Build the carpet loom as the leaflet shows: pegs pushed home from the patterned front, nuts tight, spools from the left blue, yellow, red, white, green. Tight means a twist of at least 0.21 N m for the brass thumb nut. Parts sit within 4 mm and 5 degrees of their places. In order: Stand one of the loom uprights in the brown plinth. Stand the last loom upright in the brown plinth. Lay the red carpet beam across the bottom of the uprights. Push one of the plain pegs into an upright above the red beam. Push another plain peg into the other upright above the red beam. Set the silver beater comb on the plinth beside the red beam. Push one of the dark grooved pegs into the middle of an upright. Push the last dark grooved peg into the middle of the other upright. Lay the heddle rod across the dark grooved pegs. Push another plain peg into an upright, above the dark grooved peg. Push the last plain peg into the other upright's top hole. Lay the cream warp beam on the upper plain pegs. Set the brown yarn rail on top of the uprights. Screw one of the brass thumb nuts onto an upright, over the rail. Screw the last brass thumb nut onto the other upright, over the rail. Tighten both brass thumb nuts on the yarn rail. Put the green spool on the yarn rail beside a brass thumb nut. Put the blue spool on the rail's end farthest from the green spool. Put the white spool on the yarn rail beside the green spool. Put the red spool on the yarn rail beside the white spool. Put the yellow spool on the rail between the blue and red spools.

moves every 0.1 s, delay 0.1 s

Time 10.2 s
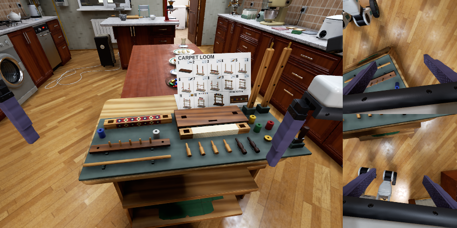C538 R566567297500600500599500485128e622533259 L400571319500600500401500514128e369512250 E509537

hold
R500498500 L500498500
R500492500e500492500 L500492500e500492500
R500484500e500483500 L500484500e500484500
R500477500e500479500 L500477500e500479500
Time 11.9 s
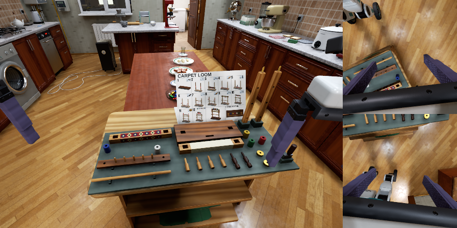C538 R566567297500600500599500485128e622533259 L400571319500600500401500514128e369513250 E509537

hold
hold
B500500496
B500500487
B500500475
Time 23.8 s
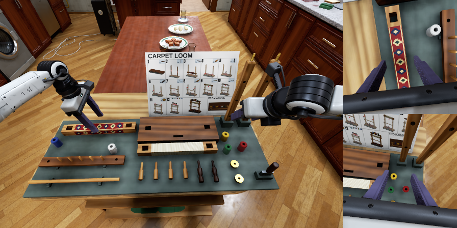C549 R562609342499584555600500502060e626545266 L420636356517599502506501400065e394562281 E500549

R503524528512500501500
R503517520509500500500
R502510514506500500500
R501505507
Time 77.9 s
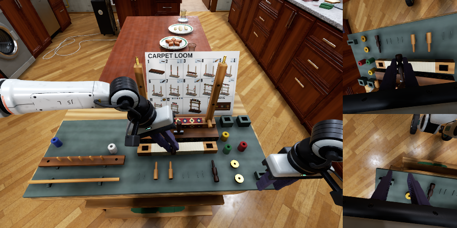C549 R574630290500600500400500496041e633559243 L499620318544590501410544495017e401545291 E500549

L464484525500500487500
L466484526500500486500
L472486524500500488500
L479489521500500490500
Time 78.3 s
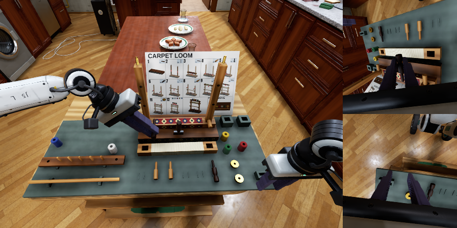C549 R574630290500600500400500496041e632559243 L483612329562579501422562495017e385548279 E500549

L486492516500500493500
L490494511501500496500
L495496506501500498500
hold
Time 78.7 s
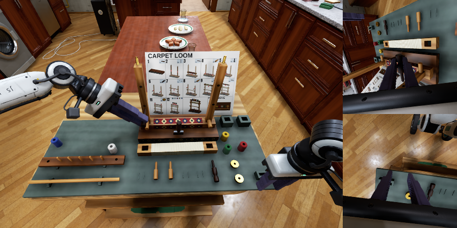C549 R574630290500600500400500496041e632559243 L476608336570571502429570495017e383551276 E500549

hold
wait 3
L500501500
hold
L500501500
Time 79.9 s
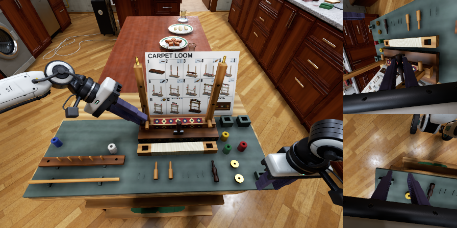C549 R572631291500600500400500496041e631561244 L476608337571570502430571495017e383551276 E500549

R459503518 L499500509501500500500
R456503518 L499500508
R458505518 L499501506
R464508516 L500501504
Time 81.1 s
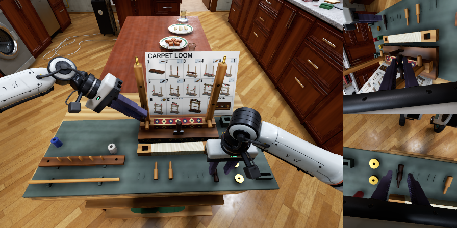C549 R541638304500600500400500496041e605583268 L475608342571570503430571495017e385551278 E500549

R500518499 L500501515499500500500
R500520500 L500501515
R499517500 L500501510
R500513500
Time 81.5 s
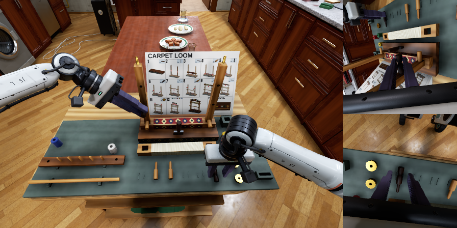C549 R541645304500600500400500496041e604585266 L475608347571570502430571495017e388552281 E500549

R500509500500499500467 L500501500501500500515
R500505500 L499501500501500500513
hold
L500500500
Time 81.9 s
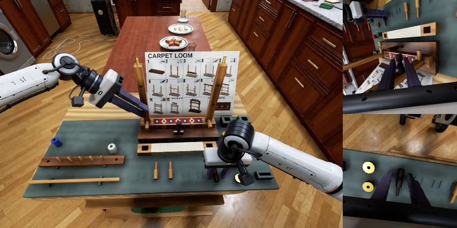C549 R541648304501600499400501495041e604586265 L475608347571570503430571495032e389552281 E500549

hold
hold
L499499500
L492492500499499501500e496491499
L482486498497497502500
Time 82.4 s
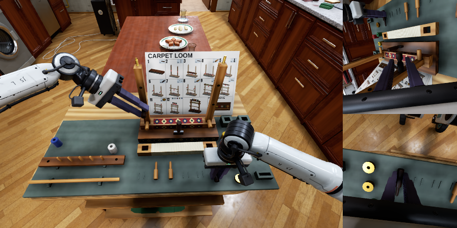C549 R540648304501600500400501495017e604586265 L475608347571570503430571495030e389552281 E500549

L471487491491491505500
L463493483485484508503
L457502474482479510500
L455510468481477510505
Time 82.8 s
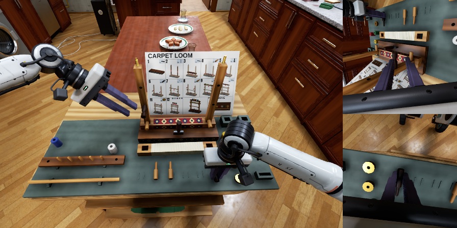C549 R540648304500600500400500495017e604586265 L463603343565576503427564476030e382546276 E500549

L455517464482476511500
L456522462483475512503
L457525463484474511500
L459527464485473511500
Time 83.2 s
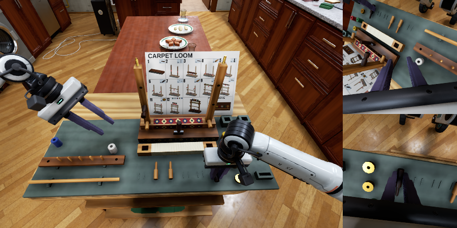C549 R540648304500600500400500495017e604586265 L443610328550586503435540435038e372541261 E500549

L461530463486472512500
L462530463487472512500
L464531465489473511500
L467532469491474510505
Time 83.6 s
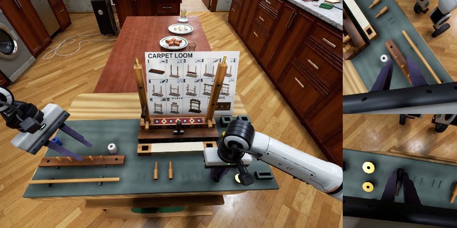C549 R540648304500600500400500495017e604586265 L425623311534594502465515407038e366540247 E500549

L474527476494478509500
L480521482495483507500
L487515488497488505500
L492510493498492503497
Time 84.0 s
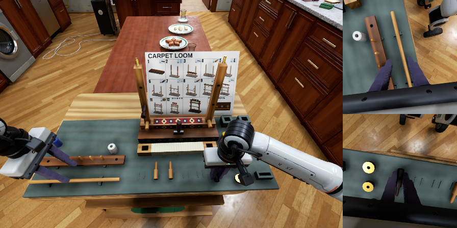C549 R540648304501600500400501495017e604586265 L413635300521598501497502400043e364540239 E500549

L496504497499496502500
L499501499
hold
L500500500
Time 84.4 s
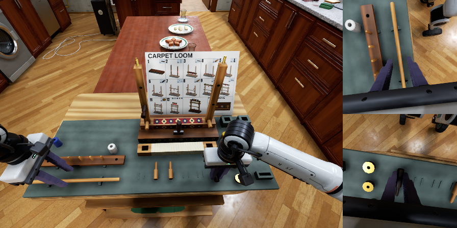C549 R540648304501600500400501495017e604586265 L411637298517598501505500400040e364541239 E500549

hold
hold
R499487501500500503500 L501508500
R498474503500500506500 L502517500
R498466508499501511500 L503519500e502502510
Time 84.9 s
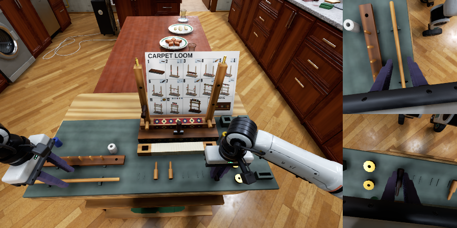C549 R540644304497600500400497495017e605585265 L411640298517598501505500400040e364541239 E500549

R498463513498501516500 L503517500
R499464520499500519500 L503513502
R500467525499500519500 L503510500500500500460
R500470529499500518500 L501505500
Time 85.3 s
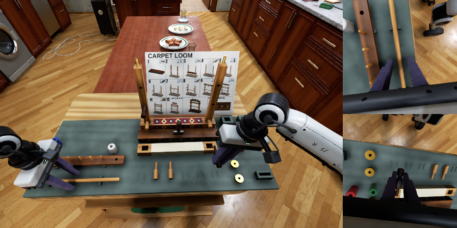C549 R540629311473596498404473496017e612579264 L413647298517598501504500400040e365543243 E500549

R500472532499500518500
R501474533500500519500
R501474534500501519500 L500500500
R500477533500501517500
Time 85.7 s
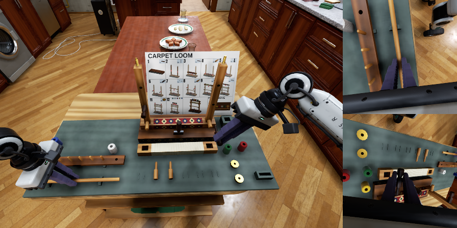C549 R540616325447585497415447497017e614576265 L413648298517598501505500400011e365543244 E500549

R499480529500500514500
R499486522500500511500
R499491514500500507500
R500495507500501503500
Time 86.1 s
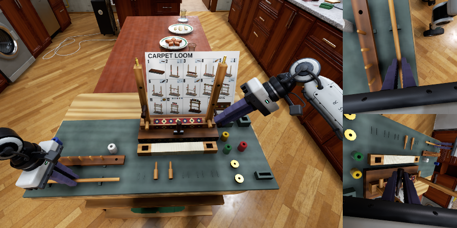C549 R540609337431572496428431498017e610576270 L413648298517598501504500400010e365543244 E500549

R500499502
R500501500500500500500
hold
hold
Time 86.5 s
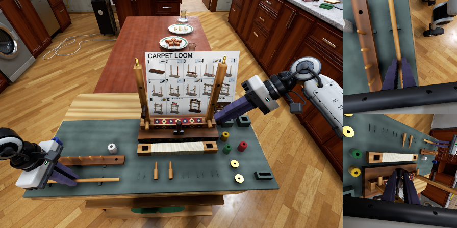C549 R540608338430571496429430498017e609576270 L413648298517598501505500400010e365543244 E500549

R499500504499499500500 L502488501
R498500508 L507476502500500501500
R499500509 L518469505501500502500
R500500509 L529466508501500502500
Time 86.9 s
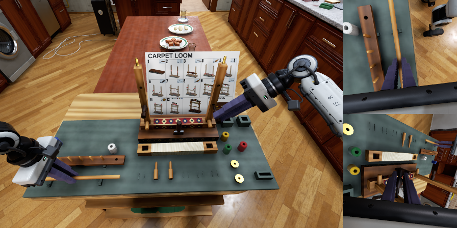C549 R539608340430571495429430498017e607576273 L415641299516599501505501400010e365542243 E500549

R500500508 L537467509501500502500
R500500507 L540470511
R500501504 L541472512501500501500
R500500502 L543473511501500501500e517493538
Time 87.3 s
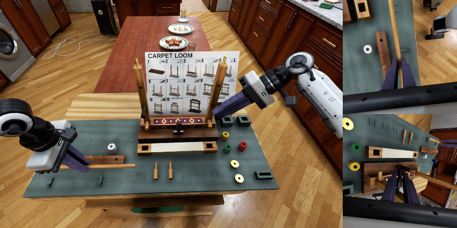C549 R539608343430571495429430498017e605575275 L431626304513599503505503400010e367541251 E500549

L544474511500500501500e522494541
Re497502500 L544476512500500501500e524495540
L541480511e525493536
L535483510e523495529
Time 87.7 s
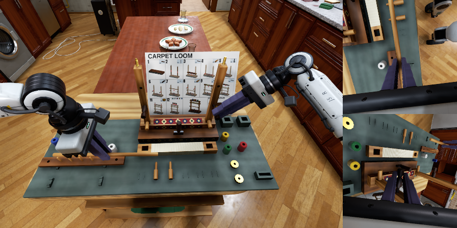C549 R539608344430571495429430498017e605575276 L451616309511599504505503400010e376539269 E500549

L526488507e517496520
L518493505e512497513
L509496503e506500506
Le501501501
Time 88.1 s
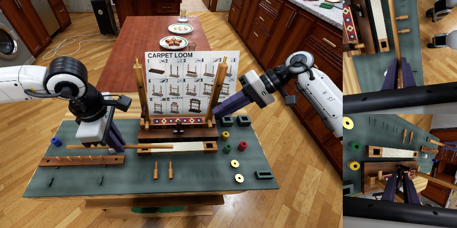C549 R539608344430571495429430498017e604576276 L461610312512599504505503400010e384536279 E500549

hold
hold
R500500507499500500500
R499500514
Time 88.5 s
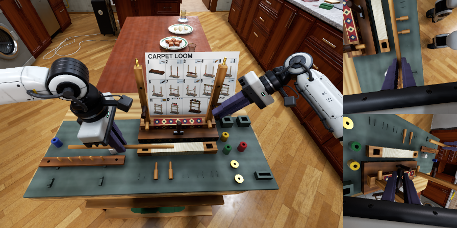C549 R539608344430571495429430498017e604576276 L461611312512599504505504400010e385537279 E500549

R499500515
R499501510
R500501504
R501501500500500500514
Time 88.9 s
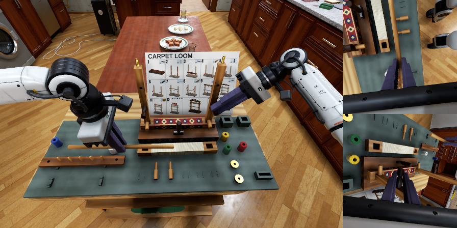C549 R538608349430571494429430498017e600573280 L461611312512599504505504400010e385537279 E500549

R501501499500500500513
hold
hold
hold
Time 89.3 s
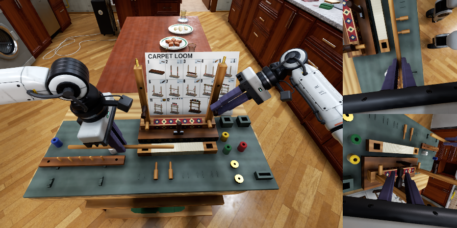C549 R539608349430571494429430498030e601574280 L461611312512599504505504400010e385537279 E500549

hold
R501498500
R507492499500500499500
R514486496501500497500 L502499501
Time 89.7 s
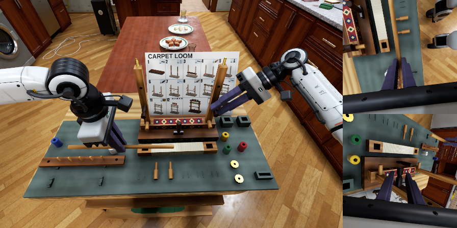C549 R539608349430571494429430498030e601574280 L461611312512599504505503400010e385537279 E500549

R517488488502500491505 L511497505502500501500
R516494479502500485500 L522493510503500502500
R512501474501500482500 L531488516503499502500
R508506473501500482503 L536485520503499501500
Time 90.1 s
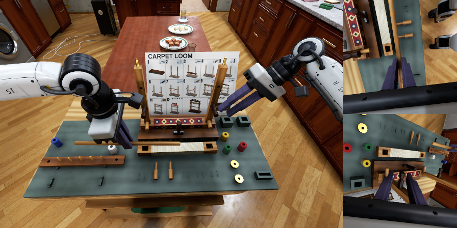C549 R546604342443582497418443497035e607570277 L468609315510599506505506400010e389537284 E500549

R505511474501500482500 L538484523
R503514475501500481500 L538484526
R500516475501500481500 L537485528501501499500
R498517475500500482500 L536488529500501498500
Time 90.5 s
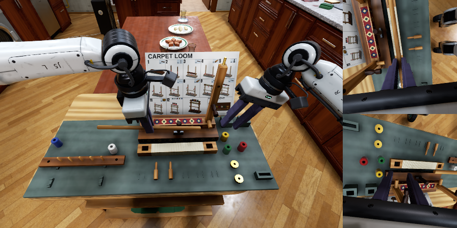C549 R548609331469595499405469496038e611569274 L485602326509599508505508400010e405534294 E500549

R495518477500499483500e493499509 L536492531498500496500
R492517479500499484505e493493513 L535496532498500496500e537499510
R493514484500500487500e492490514 L529499530498501496500
R495509489500500491500e494490511 L522499526498501496500
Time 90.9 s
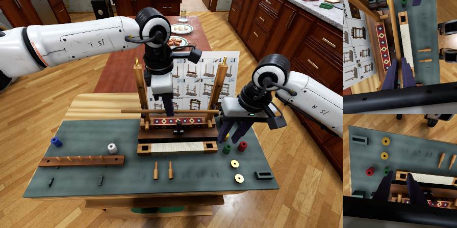C549 R545616321494600500400494495038e609567277 L500598339513599504505504400010e423533300 E500549

R497504494499500496500e497494506 L515500519498500497500
R499501498499500499497 L510501514499500498500
L505501508
hold
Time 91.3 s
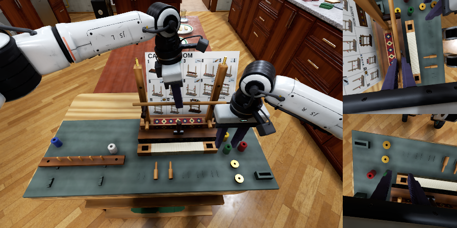C549 R545618319501600500400501496042e607565280 L506598347517598501504500400010e433534302 E500549

L500500500
hold
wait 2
L500505500499500500500
L500511500
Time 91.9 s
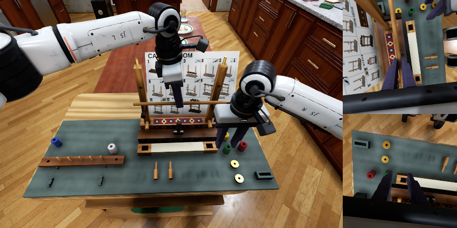C549 R545618319500600500400500496040e607565280 L506598347517598502504501400010e434534302 E500549

L500513500
L500511500
L500509500
L500508500
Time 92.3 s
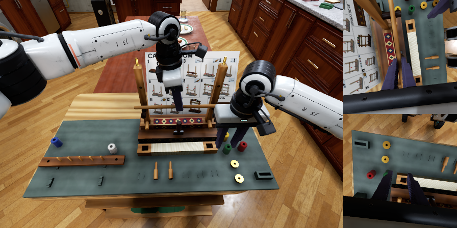C549 R545618319500600500400500496040e607565280 L506603347517598501504500400010e434536302 E500549

L499508500
L499507500
hold
hold
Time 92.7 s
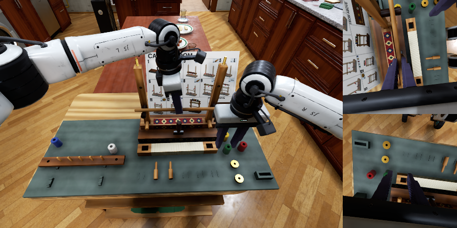C549 R545618319500600500400500496040e607565280 L506607347517598501504500400010e434538302 E500549

L500501500500500500517
hold
hold
hold
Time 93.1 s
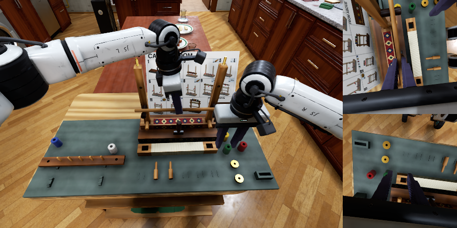C549 R545618319500600500400500496040e607565280 L506607347517598501504500400012e434538302 E500549

hold
hold
hold
L499493500
L496482499500501500500
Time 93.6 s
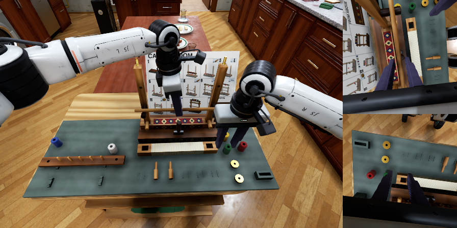C549 R545618319500600500400500496040e607565280 L506607347517599501504500400027e434538302 E500549

L488477495501507501500
L479479490502516503503
R492503497 L471483484503524504500
R480508493 L465488478503529504506
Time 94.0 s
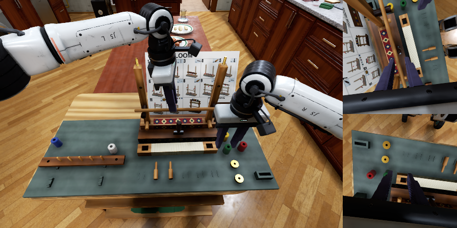C549 R544618319500600500400500496040e607565280 L499598344515599501487502401027e429534302 E500549

R468512489 L460495474502531504500
R459513487 L457502473501532504508
R454513486e469508516 L457511474501532504500
R452513486 L459519476501532504503
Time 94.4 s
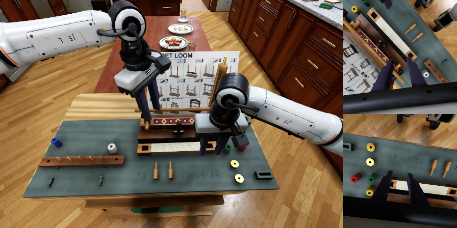C549 R529623313500600499400500495040e599569284 L482596333509600500443505418037e412532297 E500549

R453515486 L462526476501532504500
R455518485 L464531476501532504500
R460520486 L466535478501530503500
R467520487 L468535479501529502500
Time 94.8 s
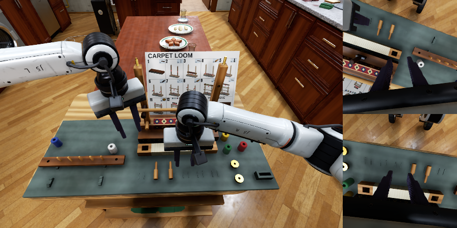C549 R509630307501600499400501495040e582574290 L465608322503600500411503455040e398536290 E500549

R477518490 L473532482500525502500
R484515495 L479526486500519502500
R491510498 L486519490500514501500
L490513493500509501500
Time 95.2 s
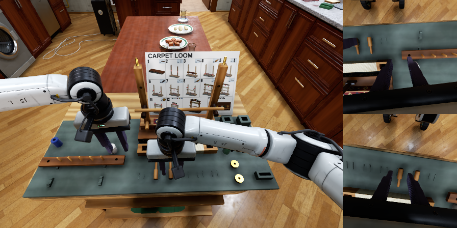C549 R499638303501600499400501496040e573578290 L455621315501600500401501488040e388542282 E500549

L495508496500505501500
R500500500
hold
hold
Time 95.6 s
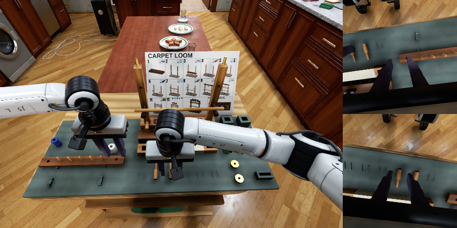C549 R499638303500600500400500496040e572578289 L453624313500600500400500495040e386543281 E500549

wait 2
R501509500
R501517500 L499500500
R501519499
R500516499
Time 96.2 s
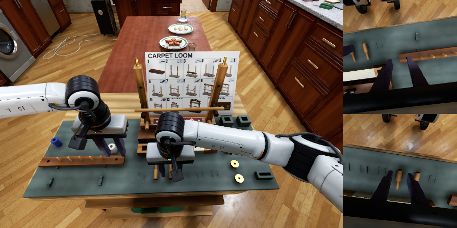C549 R499642303500600500400500496040e572580288 L453624314500600500400500495040e386543281 E500549

R500513501
R499509500
R500505499
hold
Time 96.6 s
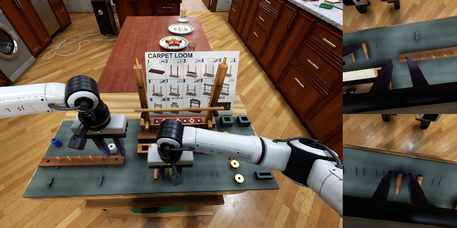C549 R499648303500600499400500496040e572582287 L453624313500600500400500495040e386543280 E500549

hold
R500500500500500500467
hold
hold
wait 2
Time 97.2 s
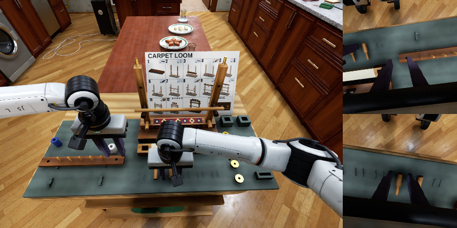C549 R499648303500600499400500496031e572582287 L453624313500600500400500495040e386543281 E500549

hold
hold
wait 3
R501487500500500502500
R503474501500500504500
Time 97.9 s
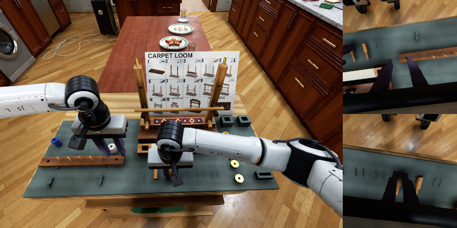C549 R499648303500600499400500495014e572582287 L453624313500600500400500495040e386543280 E500549

R509464505500500508500
R515458510499500512500
R520457513499500514500
R523459515499500514500
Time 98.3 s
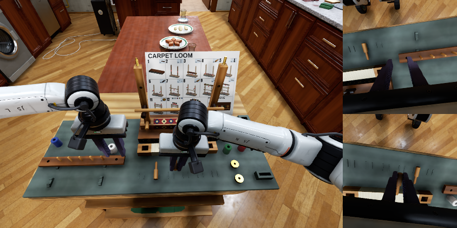C549 R504631306485599500401485496014e583577287 L453624314500600500400500495040e386543280 E500549

R524461518499500514500
R526462521499500513500
R528463522499500513500
R530465523499500514500
